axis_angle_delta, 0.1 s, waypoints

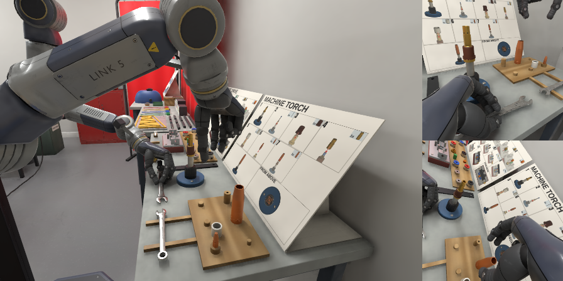R 526 -238 183, -1 0 -100, 62 79 0, 47, tips 15 16 125, 24 78 126, 6 78 126, -10 40 66, -22 39 59. L 416 -49 18, 4 -66 -75, -97 17 -20, 5, tips 14 -36 124, 22 -55 124, 6 -58 126, -11 -43 56, -22 -42 51. Base. Camera 432 -605 328, 23 92 -32, 97 -23 4

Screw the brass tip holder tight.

right position: 0.0 0.0 0.0; rotation: 0.45 -0.21 -0.87 0.8; gripper: 4.7; thumb: 0.0 0.1 0.0; index: 0.0 0.0 0.0; middle: 0.0 0.0 0.0; ring: 0.0 0.0 0.0; little: 0.0 0.0 0.0
left position: 0.0 0.1 -0.1; rotation: 0.98 0.22 0.02 0.6; gripper: 0.0; thumb: 0.0 -0.2 0.0; index: 0.0 0.0 0.0; middle: 0.0 0.2 -0.1; ring: 0.0 0.0 0.0; little: 0.0 0.0 0.0
base: 0.1 0.0 0.0
